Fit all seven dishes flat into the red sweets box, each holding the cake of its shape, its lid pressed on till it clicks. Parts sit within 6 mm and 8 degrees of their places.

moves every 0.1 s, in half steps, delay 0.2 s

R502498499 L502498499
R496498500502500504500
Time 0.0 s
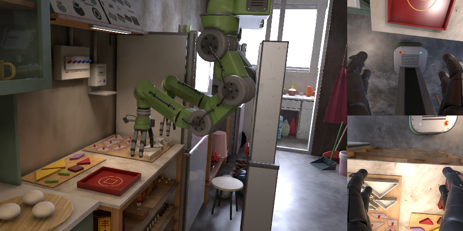C511 R495602652500600500476500403126t518426647i518574647m482574647r482426647e560556613 L469602566500600500524500597126t518574647i518426647m482426647r482574647e529559522

R486498502502500508500
R461496507505498520500
R432490515507496534500
R414482519510496544500 L502500499
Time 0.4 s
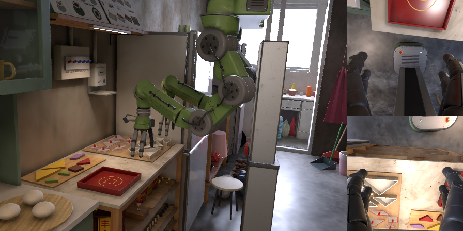C511 R493602652497600501476500403126t518426647i518574647m482574647r482426647e559557613 L469602566500600500524500597126t518574647i518426647m482426647r482574647e529559522

R407472518511498550500
R406462516511498552500
R409452514511496552500
R415442512511496552500
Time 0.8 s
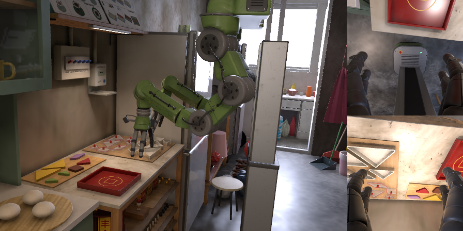C511 R472597657464593507479499402126t518426647i518574647m482574647r482426647e558561614 L469602566500600500524500597126t518574647i518426647m482426647r482574647e529559522

R418434510511496552500
R426428508510496553500
R432420506510496553500
R442418503509496551500
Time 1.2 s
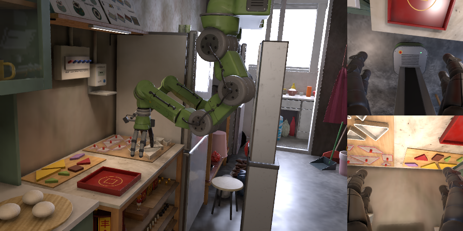C511 R452584659433573512482500402126t518426647i518574647m482574647r482426647e557564615 L469602566500600500524500597126t518574647i518426647m482426647r482574647e529559522

R450414502508498549500
R467430500505498539500
R481454498504498527500
R493476499502500514500
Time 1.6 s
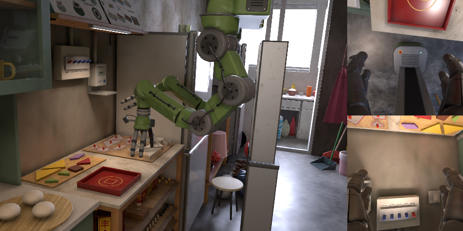C511 R439566661411544514484500401126t518426647i518574647m482574647r482426647e557566615 L469602566500600500524500597126t518574647i518426647m482426647r482574647e529559522

R499490498
hold
hold
hold
hold
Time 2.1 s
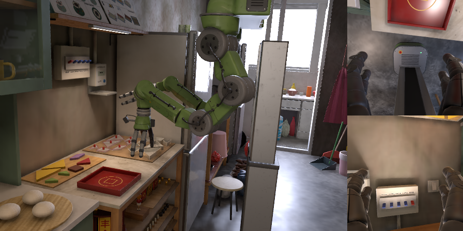C511 R437562661408536514485500401126t518426647i518574647m482574647r482426647e557567615 L469602566500600500524500597126t518574647i518426647m482426647r482574647e529559522

hold
R503498496
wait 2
R501498497 L501498497t500499500i500501500m500501500r500499500
R491496495500498500500 L497492495500492500500t500494500i500506500m500506500r500494500
R476492491500496500500 L490482489500482500500t500488500i500512500m500512500r500488500
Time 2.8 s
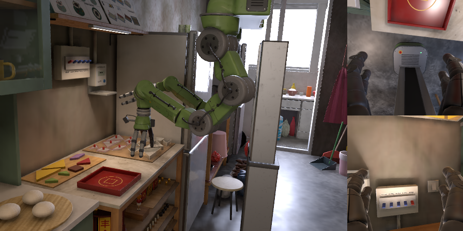C511 R437562660408536514485500401126t518426647i518574647m482574647r482426647e557567615 L469602566500600500524500597126t518574647i518426647m482426647r482574647e529559522

R445486482500490500500 L475470481500462500500t500489500i500512500m500512500r500488500
R417482470500486500500 L465464472500442500500t500491500i500511500m500511500r500489500e481472507
R405478459500486500500 L456468468500432500500t500494500i500511500m500511500r500489500e478468506
R411476443500484500500 L454478464500428500500t500495500i500511500m500511500r500489500e476476505
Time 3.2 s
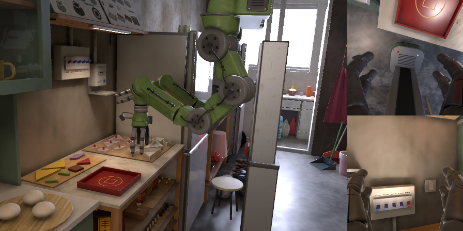C511 R431560658407536511488500401126t518426647i518574647m482574647r482426647e552566618 L466598564500600500509500600110t518563647i518437647m482437647r482563647e527558523

R441476417500484500500 L453488462498428501500t500495500i500510500m500510500r500490500e472492507
R478474398501484502500 L456494463498428501500t500493500i500504500m500504500r500496500e473494504
R523474390501482502500 L458498462499426503500t500492500i500503500m500503500r500497500e469498504
R560474392500482500500 L458498462499428503500t500499500i500507500m500507500r500493500e468502502
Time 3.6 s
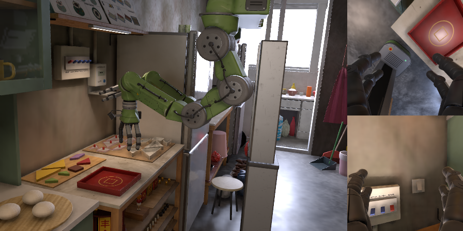C511 R412556643407536499501500400126t518426647i518574647m482574647r482426647e538563621 L454593556501600500450500587087t518555647i518451647m482451647r482549647e522553524

R579476396500482500500 L459498464498430501500t500489500i500525497m500525497r500475497
R584476401498482501500 L461498470498436501500t500499500i500500499m500500499r500500499e468496502
R582480406498484501500e568504485 L471498481501454502500t500498499i500493500m500493500r500507500
R576482413500484500500e560504491 L483498488501474502500
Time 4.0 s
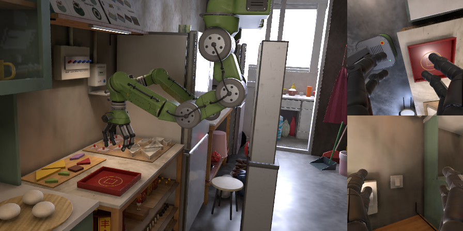C511 R424550619407536488513501401126t518426647i518574647m482574647r482426647e547564616 L445593548501600500412501548064t518545647i518465646m482465646r482535646e515553525

R557488438500488500500
R534490464498492501500 L501498497498498501500
R516494486
hold
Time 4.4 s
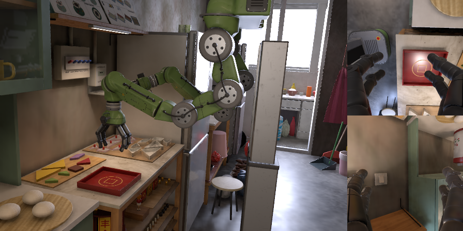C511 R438547603409536480522501402126t518426647i518574647m482574647r482426647e560565614 L441593545500600500405500532077t518546646i518454647m482454647r482546647e512553525

L501498502
R502500499
hold
hold
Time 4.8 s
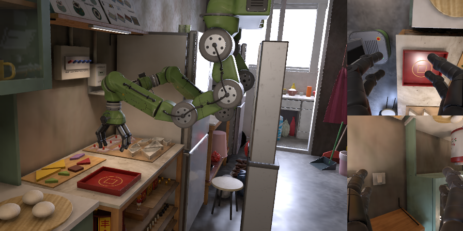C511 R439547602409535478523500403126t518426647i518574647m482574647r482426647e561565614 L441593545500600499405500532077t518546646i518453647m482453647r482547647e512553525

L504498500
R504498500 L506498499
hold
hold
hold
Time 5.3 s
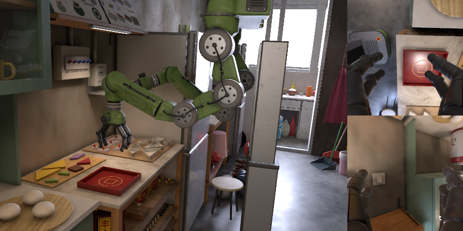C511 R439547602409535478523500403126t518426647i518574647m482574647r482426647e562565614 L442593545500600499405500532077t518546646i518453647m482453647r482547647e512553525

B501500498
B503499490
B506498480
B509498469
B513497460
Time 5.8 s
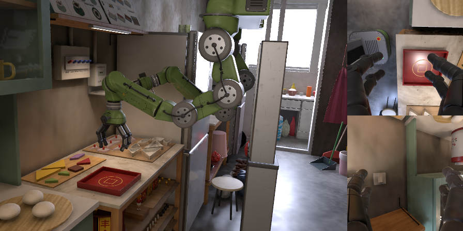C511 R439546604409535479522500402126t518426647i518574647m482574647r482426647e562565614 L441593547500600500406500533077t518546646i518453647m482453647r482547647e511553526

L499500503 B516495451
B518494443
B519494435
B521494430
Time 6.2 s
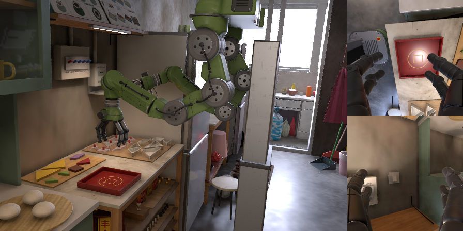C511 R440546621407535490511500401126t518426647i518574647m482574647r482426647e563565617 L435593564500600500410500544077t518546646i518453647m482453647r482547647e503553535

B523493426
B524492423
B524492421
B524492421
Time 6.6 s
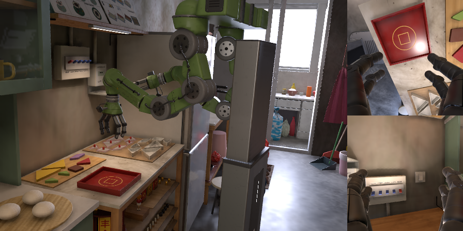C511 R447547651407535510490500401126t518426647i518574647m482574647r482426647e567565622 L431593597500600500422500562077t518546646i518453647m482453647r482547647e491553554

B523493423
B522493426
B521493430
B520494435
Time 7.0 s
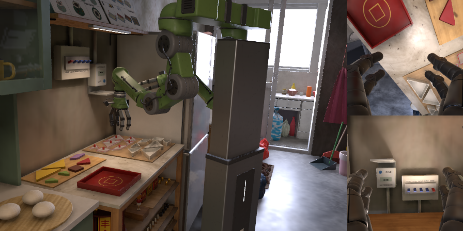C511 R463547683412536531466500406126t518426647i518574647m482574647r482426647e572565626 L434593635500600499439501579077t518546646i518453647m482453647r482547647e482553578

B517495443
B515496451
B513496459
B510497469
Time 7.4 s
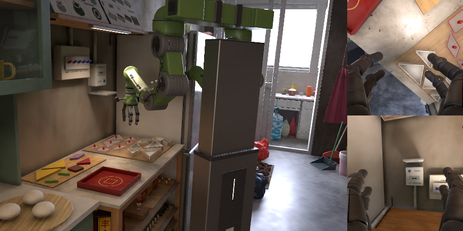C511 R482547706420535548448500414126t518426647i518574647m482574647r482426647e578565628 L444593664500600499455501589077t518546646i518453647m482453647r482547647e480553599

B506498480
B503500490
hold
hold
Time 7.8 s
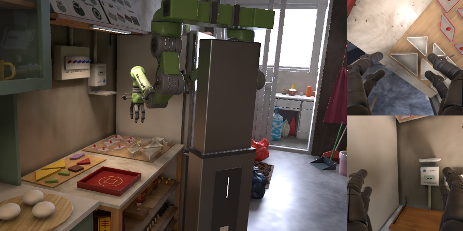C511 R492547716425535555441500419126t518426647i518574647m482574647r482426647e580565629 L450593677500600499464501593077t518546646i518453647m482453647r482547647e480553610

hold
hold
hold
hold
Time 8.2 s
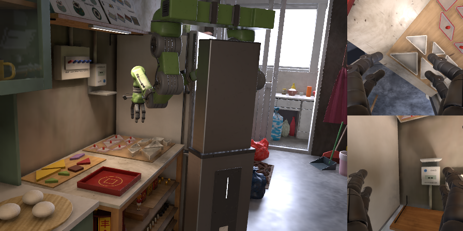C511 R493546716425535556440500420126t518426647i518574647m482574647r482426647e580565629 L451593678500600500465500594077t518546646i518453647m482453647r482547647e480553611

hold
hold
hold
R501502497 L501502497
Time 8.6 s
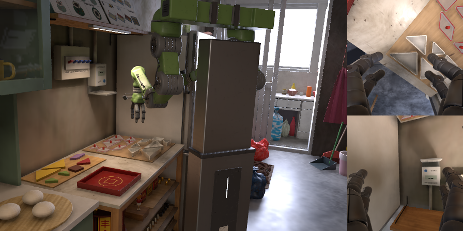C511 R493547717425535556440500420126t518426647i518574647m482574647r482426647e580565629 L451593679500600499465500594077t518546646i518453647m482453647r482547647e480553611

R501514497e498514501 L502514499e498514501
R502526499e499530503 L500526500e499528503
R500538500e498540501 L499538498e500540500
R500546500e501542497 L501546497e500546500
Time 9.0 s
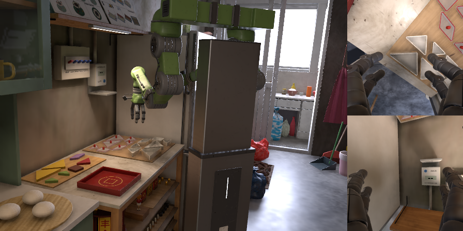C511 R493548716425535556440500420126t518426647i518574647m482574647r482426647e580566629 L451595678500600500465500594077t518546646i518453647m482453647r482547647e480554611

R501552497e503544496 L501552497e500548500
R503548496e503546496 L502550499e500548500
R501542497e500544500 L501542497e500544500
R501540497e499544503 L501540497e500542500
